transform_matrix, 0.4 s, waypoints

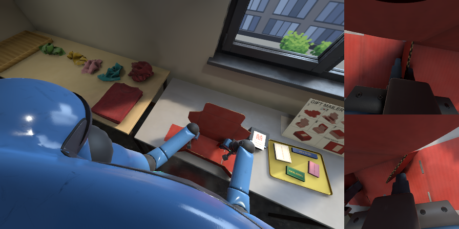R 489 -147 811, 21 32 -92, -14 -93 -35, 0. L 483 64 778, 24 0 -97, 0 -100 0, 7. Base. Camera 89 30 1662, 48 23 -85, 43 -90 0
right matrix: 0.968 -0.137 0.211 0.489 -0.200 -0.927 0.316 -0.147 0.153 -0.348 -0.925 0.811; gripper: 0.000
left matrix: 0.971 -0.001 0.238 0.483 -0.001 -1.000 0.001 0.064 0.238 -0.001 -0.971 0.778; gripper: 0.007
base: 0.000 0.000 0.000

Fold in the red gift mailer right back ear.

right matrix: 0.978 -0.102 0.181 0.478 -0.155 -0.938 0.309 -0.172 0.138 -0.330 -0.934 0.818
left matrix: 0.969 0.005 0.247 0.483 0.004 -1.000 0.004 0.064 0.247 -0.003 -0.969 0.768; gripper: 0.000
